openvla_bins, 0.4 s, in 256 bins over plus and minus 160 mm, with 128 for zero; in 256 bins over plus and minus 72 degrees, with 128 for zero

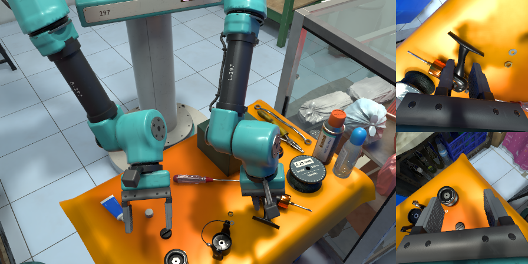R -98 184 673, 8 99 -12, -99 7 -8, 68. L 159 163 796, 20 76 62, -97 7 22, 27. Camera 731, 0 -71 -71

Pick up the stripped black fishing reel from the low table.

128 128 128 128 128 128 185 132 144 140 128 128 128 81
